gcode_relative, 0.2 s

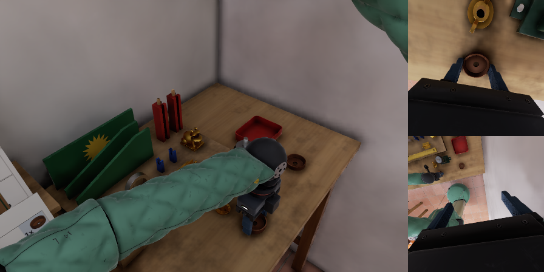R 503 -541 680, 0 0 -100, 0 -100 0, 110. L 553 -156 17, 0 0 -100, -3 -100 0, 57. Camera 352 269 668, 50 -59 -64, -77 -64 -2

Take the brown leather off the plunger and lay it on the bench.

T2 G91 G1 X0.2 Y-0.1 Z0.4 A0.2 B0.0 C0.0 S74.8
